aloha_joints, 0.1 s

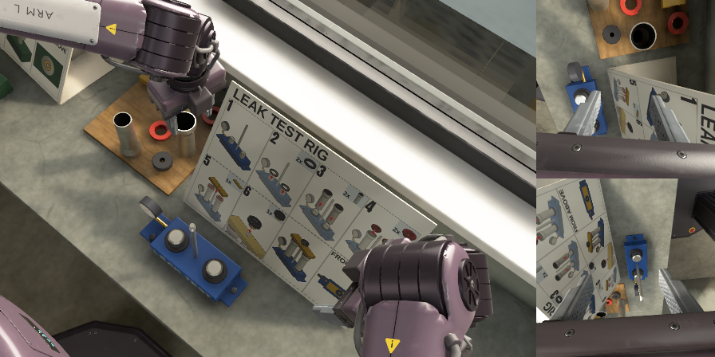R joints -4 133 17 107 -67 60 44, 421 -301 334, 1 34 -94, -100 3 0, 75. L joints 134 9 -124 85 -71 43 55, 522 61 258, 3 4 -100, 97 -26 2, 56. Torso joints 697. Base. Camera 196 -275 970, 40 21 -89, 61 -79 10
[2.343, 0.160, -2.172, 1.484, -1.238, 0.748, 0.954, 0.51, -0.071, 2.320, 0.305, 1.868, -1.161, 1.046, 0.775, 0.68, 0.697, 0.000, 0.000, 0.000]

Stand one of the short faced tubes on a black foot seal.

[2.308, 0.202, -2.217, 1.407, -1.259, 0.758, 0.967, 0.51, -0.070, 2.320, 0.304, 1.868, -1.162, 1.046, 0.774, 0.68, 0.697, 0.000, 0.000, 0.000]
